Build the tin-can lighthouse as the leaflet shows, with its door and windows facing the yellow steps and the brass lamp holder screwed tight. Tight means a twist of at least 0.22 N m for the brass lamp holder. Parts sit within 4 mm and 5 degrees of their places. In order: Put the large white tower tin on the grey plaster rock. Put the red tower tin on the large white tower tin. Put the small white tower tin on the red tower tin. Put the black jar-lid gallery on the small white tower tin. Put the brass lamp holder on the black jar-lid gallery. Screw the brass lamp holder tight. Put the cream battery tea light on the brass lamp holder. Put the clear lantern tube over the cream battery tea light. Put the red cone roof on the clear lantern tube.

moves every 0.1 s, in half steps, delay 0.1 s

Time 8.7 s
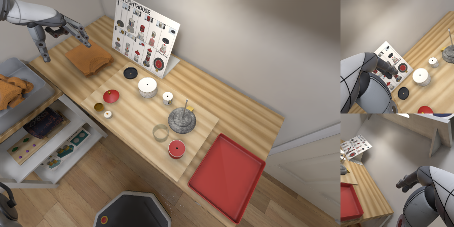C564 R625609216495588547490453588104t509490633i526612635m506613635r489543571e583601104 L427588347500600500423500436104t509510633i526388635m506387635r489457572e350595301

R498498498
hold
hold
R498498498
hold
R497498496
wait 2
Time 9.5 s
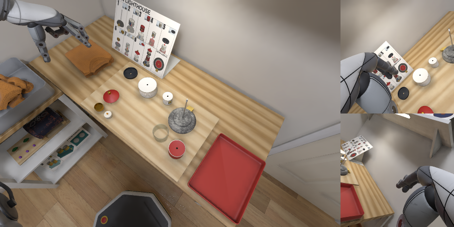C564 R624609216494588547489453588104t509490633i526612635m506613635r489543571e583601104 L427588347500600500423500436104t509510633i526388635m506387635r489457572e350595301

hold
B501507504
B501519510
B502532516
B503543522
B503552527
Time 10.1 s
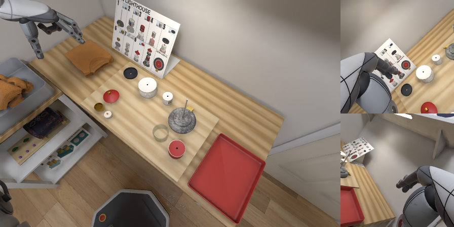C564 R618609229492588547486453587104t509490633i526612635m506613635r489543571e579601121 L416587354500600500426500433104t509510633i526388635m506387635r489457572e337596306

B503558530
B503562532
B503563533
B503561532
B503554529
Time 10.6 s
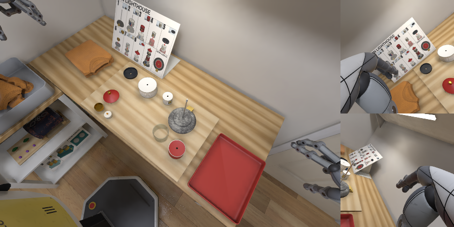C564 R590609275487588545476453585104t509490633i526612635m506613635r489543571e565601162 L375588375500600500434500425104t509510633i526388635m506387635r489457572e303595318

B503547525
B502536519
B502524512
B501511506
hold
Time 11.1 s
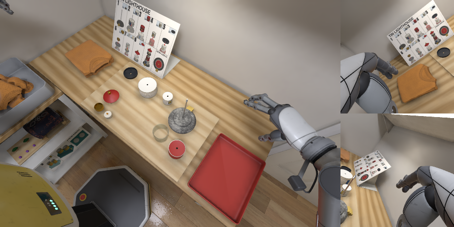C564 R570608302484588544470453583104t509490633i526612635m506613635r489543571e555601182 L349588386501600500440500420104t509510633i526388635m506387635r489457572e284595322

hold
hold
hold
hold
hold
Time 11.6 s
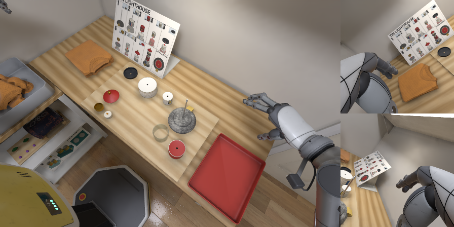C564 R571609301484588544470453583104t509490633i526612635m506613635r489543571e556601183 L349588385500600500440500420104t509510633i526388635m506387635r489457572e284595322

hold
hold
E493501
E471504
E438508
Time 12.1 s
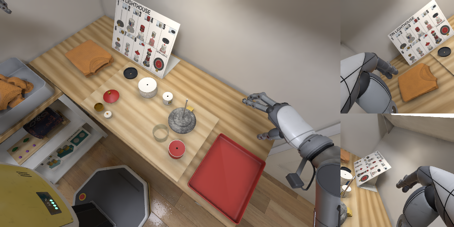C564 R571609301484588544470453583104t509490633i526612635m506613635r489543571e556601183 L350588385500600500440500420104t509510633i526388635m506387635r489457572e284595322

E406513
E387515
E386515
E405513
E439508
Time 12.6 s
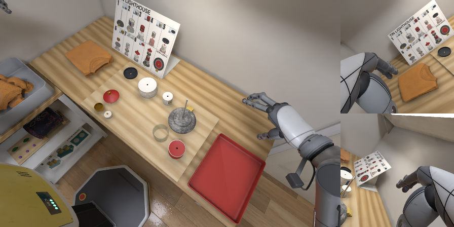C564 R571609301484588544470453583104t509490633i526612635m506613635r489543571e556601183 L350588385500600500440500420104t509510633i526388635m506387635r489457572e284595322

hold
hold
hold
hold
hold
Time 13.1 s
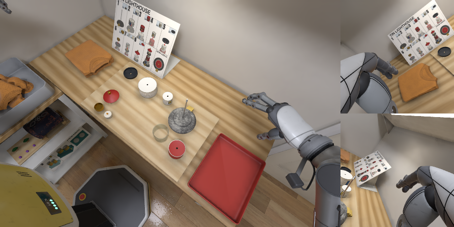C564 R571609301484588544470453583104t509490633i526612635m506613635r489543571e556601183 L349588385500600500440500420104t509510633i526388635m506387635r489457572e284595322

hold
R479508519497496499500 L523504492502508499500
R456518542493492500500 L555512485503516498500
R433532569487486499500 L588522479507524496500
R417540588486482500500 L612526473507530493500
R405542595483482500500 L623530468508536490500
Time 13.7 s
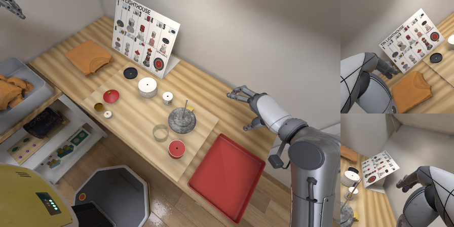C564 R558615315480592535462460583104t509490633i526612635m506613635r489543571e558604197 L367592381503600503427504431104t509510633i526388635m506387635r489457572e286595326

R402542598483482497500 L626530465507538488500
R401542596483480497500 L628530464507538488500
R401544596483480497500e484508627 L631528465505536487500
R402544598485480496500e475504631 L632530466505536487500
R405542596485480496500e464504628 L629530466504536485500
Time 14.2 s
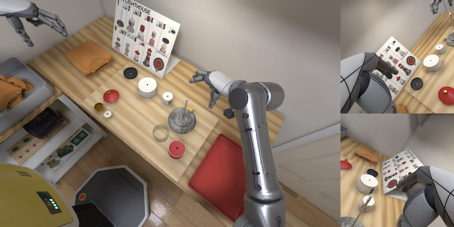C564 R532628341478596515446475580104t509490633i526612635m506613635r489543571e555607230 L402601373512599506409513460104t509510633i526388635m506387635r489457572e293583337

R415538584488482496500e459502617 L614526469504534485500
R426534572489486495500 L594520475503528486500e549480551
R428532568489486495500 L590518476503526486500e564568570
R418538579488482493500 L603522474503530486500e589612582
R411548589486480493500 L610526474501532487500e606610578
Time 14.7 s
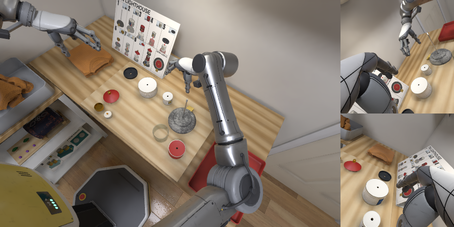C564 R510639362480598499432487572104t509490633i526612635m506613635r489543571e541606260 L430607366522597503403522487104t509510633i526388635m506387635r489457572e309585353

R412564588486478493500 L591520477500526490500
R426574572487478492500 L563512482502516492500
R453566541490484492500 L530502487501508494500
R477550513496490493500
R494526499499494496500
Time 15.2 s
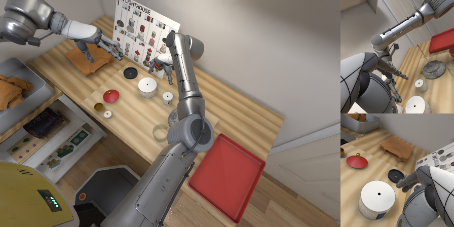C564 R495656378487598484421499561104t509490633i526612635m506613635r489543571e517603285 L444611363527596500404527500104t509510633i526388635m506387635r489457572e323596361

R501508497 L504496495502500499500
hold
hold
hold
hold
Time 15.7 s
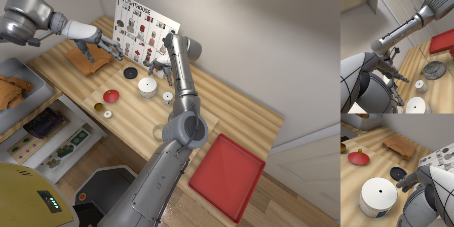C564 R495657378488598484420500560104t509490633i526612635m506613635r489543571e515603286 L445611363528596500404528500104t509510633i526388635m506387635r489457572e323596361

R500496493 L499496496
L498496494
hold
R498498494
L499498498
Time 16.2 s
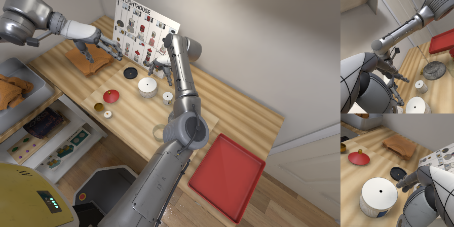C564 R494657378488598484420500560104t509490633i526612635m506613635r489543571e516604286 L444611362528596500404528500104t509510633i526388635m506387635r489457572e323596361

hold
R498496494498510501500
R494496494497526502500
R490496492494544506500
R483494490492560510500
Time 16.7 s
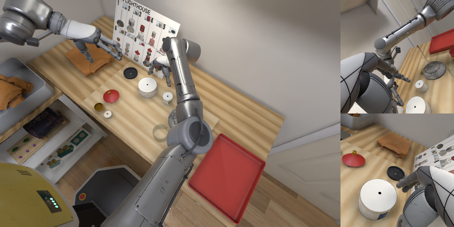C564 R493657377483597484432501574104t509490633i526612635m506613635r489543571e521607281 L444611363528596500404528500104t509510633i526388635m506387635r489457572e323596361

R479494487493572512500e550534442
R479496487496576512500e543538442
R481498486497574514500
R482502488498570516500 L501498497
R486508490502556513500
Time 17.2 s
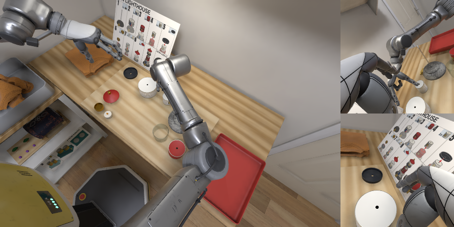C564 R487656375465594497493501600104t509490633i526612635m506613635r489543571e531618266 L444610363528596500404528500104t509510633i526388635m506387635r489457572e323596361

R491518494501540509500
R493534497501522504500
R490552500
R483552500500502500500
R476536500
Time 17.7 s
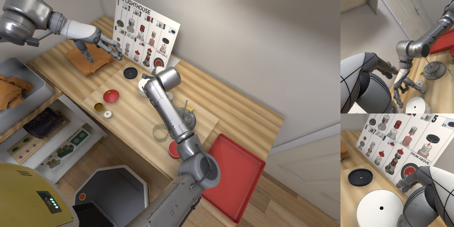C564 R484666375461592504512500599104t509490633i526612635m506613635r489543571e527629263 L444611363528596500404528500104t509510633i526388635m506387635r489457572e323596361

R468518500
R467506501t500502501i500499500
R478500500t501506501i500496501m500496500
R490500500t501509501i500493500m500493500
R498500497t502510500i500490500m500490500
